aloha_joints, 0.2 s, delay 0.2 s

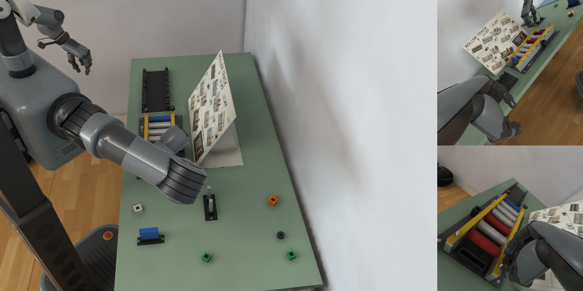R joints 19 89 -69 139 23 -26 37, 372 -179 875, 0 -1 -100, 66 75 0, 17, tips 17 30 123, 25 64 125, 6 65 125, -14 43 56. L joints 47 113 -75 114 146 -41 -79, 408 417 953, 1 -1 -100, -50 86 -1, 14, tips 17 -25 124, 25 -67 125, 6 -44 75, -13 -41 66. Torso joints 716. Base. Camera -231 -932 1932, 52 46 -72, 67 -74 1
[0.824, 1.975, -1.311, 1.987, 2.543, -0.707, -1.382, 0.14, 0.017, -0.025, 0.124, 0.025, -0.067, 0.125, 0.006, -0.044, 0.075, -0.013, -0.041, 0.066, 0.339, 1.554, -1.196, 2.421, 0.409, -0.461, 0.641, 0.18, 0.017, 0.030, 0.123, 0.025, 0.064, 0.125, 0.006, 0.065, 0.125, -0.014, 0.043, 0.056, 0.716, 0.000, 0.000, 0.000]

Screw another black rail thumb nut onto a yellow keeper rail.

[0.824, 1.976, -1.311, 1.988, 2.543, -0.707, -1.381, 0.15, 0.017, -0.025, 0.124, 0.025, -0.068, 0.125, 0.006, -0.044, 0.075, -0.013, -0.041, 0.066, 0.328, 1.551, -1.194, 2.416, 0.397, -0.456, 0.647, 0.02, 0.018, 0.044, 0.119, 0.025, 0.058, 0.123, 0.006, 0.057, 0.122, -0.013, 0.042, 0.056, 0.716, 0.000, 0.000, -0.001]
